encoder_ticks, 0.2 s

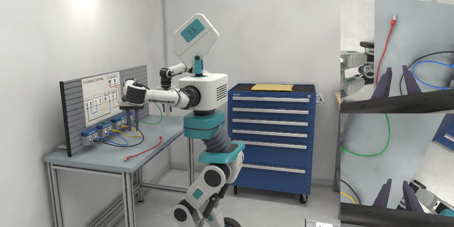R joints 114 35 -97 120 -75 95 -32, 368 -150 149, 7 -17 -98, -90 -43 0, 34. L joints 123 69 -112 125 -74 87 -16, 358 275 131, 3 -7 -100, 94 34 0, 33. Torso joints 288. Base. Camera -673 1756 621, 46 -86 -22, -88 -46 -4
3343,2446,939,3414,1190,3128,1680,34,3451,2834,779,3476,1205,3043,1869,33,288,0,0,2048

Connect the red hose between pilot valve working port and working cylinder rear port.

3315,2347,928,3403,1170,3084,1742,34,3444,2891,753,3489,1154,3087,1766,33,288,0,0,2048
